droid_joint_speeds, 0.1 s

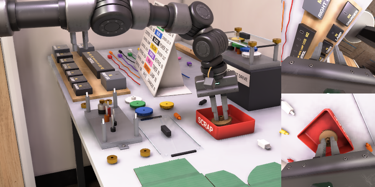R joints 95 12 -135 31 -59 33 -126, 741 -343 840, 17 -4 -98, -90 39 -17, 15. L joints 119 29 -111 125 -70 17 -66, 434 192 954, 0 0 -100, -94 -33 0, 35. Torso joints 658. Base. Camera 251 -1207 1272, 27 90 -35, 95 -30 -3

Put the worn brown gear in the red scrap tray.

[-0.03, -0.02, -0.02, -0.03, 0.03, 0.01, 0.01, 0.91, 0.00, 0.00, 0.00, 0.00, 0.00, 0.00, 0.00, 0.68, 0.000, 0.000, 0.000, 0.00]
